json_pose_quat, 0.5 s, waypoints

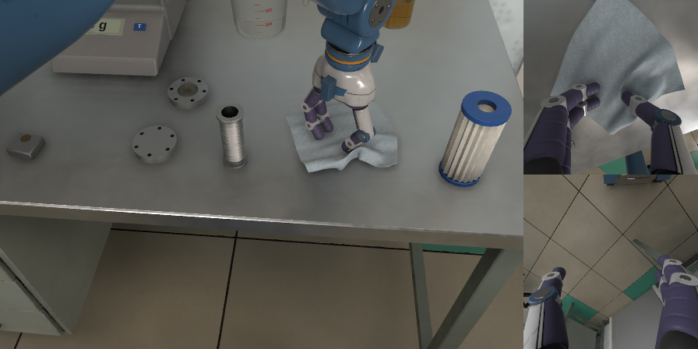R 658 -225 92, 0 0 -100, 0 100 0, 126, tips 0 -75 146, 12 74 147, -12 74 147. L 659 323 18, -1 3 -100, 11 -99 -3, 30, tips 0 24 145, 12 -23 147, -12 -23 146. Camera 252 -32 565, 38 52 -77, 78 -63 -4
{"right": {"position": [0.658, -0.225, 0.092], "rotation": [0.002, 0.000, -1.000, 0.000], "gripper": 0.126, "thumb": [0.000, -0.075, 0.146], "index": [0.012, 0.074, 0.147], "middle": [-0.012, 0.074, 0.147]}, "left": {"position": [0.659, 0.323, 0.018], "rotation": [0.015, -0.998, -0.055, 0.002], "gripper": 0.030, "thumb": [0.000, 0.024, 0.145], "index": [0.012, -0.023, 0.147], "middle": [-0.012, -0.023, 0.146]}}

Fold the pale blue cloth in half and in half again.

{"right": {"position": [0.659, -0.225, 0.091]}, "left": {"position": [0.661, 0.322, 0.015], "rotation": [0.015, -0.988, -0.152, 0.004], "gripper": 0.031, "thumb": [0.000, 0.025, 0.146], "middle": [-0.012, -0.023, 0.147]}}
